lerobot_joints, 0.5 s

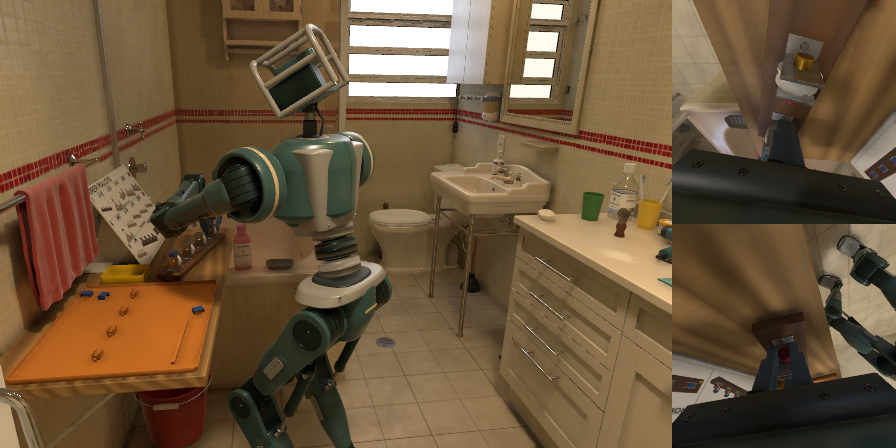R joints 74 17 -76 35 -73 90 78, 579 -130 51, -25 51 -83, -89 -45 0, 17. L joints 64 4 -65 68 60 -76 -7, 553 -73 55, 18 -34 -92, 89 46 0, 0. Torso joints 358. Base. Camera -722 993 590, 53 -79 -30, -83 -56 2
{"right_j1.pos": 74.1, "right_j2.pos": 17.3, "right_j3.pos": -75.5, "right_j4.pos": 35.0, "right_j5.pos": -72.7, "right_j6.pos": 89.6, "right_j7.pos": 78.0, "right_grip.pos": 15, "left_j1.pos": 63.6, "left_j2.pos": 4.3, "left_j3.pos": -65.3, "left_j4.pos": 68.0, "left_j5.pos": 59.6, "left_j6.pos": -76.3, "left_j7.pos": -7.5, "left_grip.pos": 0, "t1.pos": 357.5, "forward.pos": 0.0, "left.pos": 0.0, "turn_left.pos": 0.0}

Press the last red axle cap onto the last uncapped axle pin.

{"right_j1.pos": 74.2, "right_j2.pos": 16.0, "right_j3.pos": -75.3, "right_j4.pos": 31.8, "right_j5.pos": -72.3, "right_j6.pos": 90.7, "right_j7.pos": 75.7, "right_grip.pos": 8, "left_j1.pos": 62.8, "left_j2.pos": 5.4, "left_j3.pos": -64.8, "left_j4.pos": 70.0, "left_j5.pos": 59.7, "left_j6.pos": -75.4, "left_j7.pos": -7.3, "left_grip.pos": 0, "t1.pos": 357.5, "forward.pos": -0.1, "left.pos": 0.1, "turn_left.pos": 0.0}
